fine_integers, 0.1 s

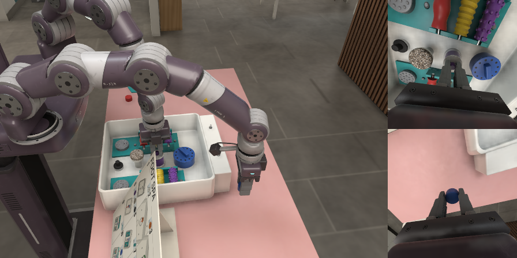R 593 -300 936, 0 1 -100, 9 100 1, 31. L 353 -58 859, 0 0 -100, 100 8 0, 13. Base. Camera 380 -839 1637, 10 75 -66, 99 -13 0
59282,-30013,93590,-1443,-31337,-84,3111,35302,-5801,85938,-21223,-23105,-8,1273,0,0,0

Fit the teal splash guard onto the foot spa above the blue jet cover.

59258,-30033,93620,-1444,-31337,-84,2327,35295,-5875,85714,-21229,-23114,-9,812,12,8,0
